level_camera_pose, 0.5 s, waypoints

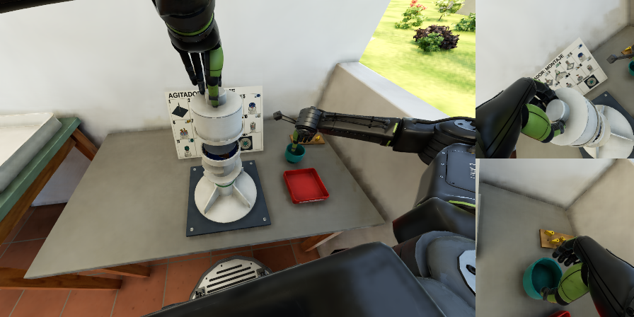R 256 492 496, 1 100 0, 50 0 86, 58, tips 15 12 124, 21 87 126, 4 84 125, -12 84 122, -28 86 109. L -48 167 311, 0 100 0, 8 0 -100, 35, tips 16 -27 124, 22 -78 125, 4 -76 125, -12 -71 122, -27 -88 110. Camera 582, 0 77 64, 100 0 0
R564623374501600500550500586058t500500500i500500500m500500500r500500500l500500500 L488542328500600500508500400035t500500500i500500500m500500500r500500500l500500500

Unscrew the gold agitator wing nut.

R549606365500600500532500595056t500499500i500496500m500498501l500499500 L470534326500600500512500401020t503469488i499518496m500511497r500501500l500499500
